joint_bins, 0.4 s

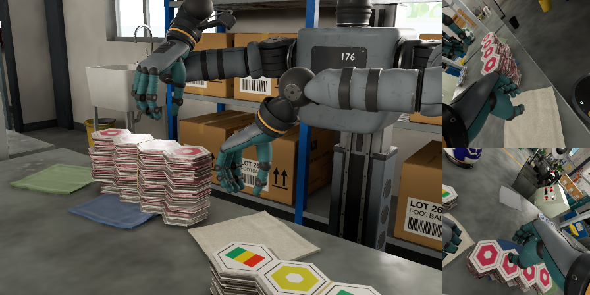R joints 74 59 -43 126 67 -105 57, 419 -211 223, 0 0 -100, 100 -8 0, 30, tips 15 25 124, 21 69 126, 4 69 125, -12 70 122, -27 72 109. L joints 86 30 -91 107 96 -53 -16, 368 -46 92, 0 0 -100, 0 100 0, 25, tips 15 -27 124, 21 -67 126, 4 -66 125, -12 -67 122, -27 -70 109. Torso joints 651. Camera 960 382 369, -74 -62 -27, -64 77 0

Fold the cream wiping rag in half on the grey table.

128 117 121 120 118 129 128 79 128 128 128 128 128 128 128 128 128 128 128 128 128 128 128 112 114 131 104 148 117 67 64 128 128 128 128 128 128 128 128 128 128 128 128 128 128 128 128
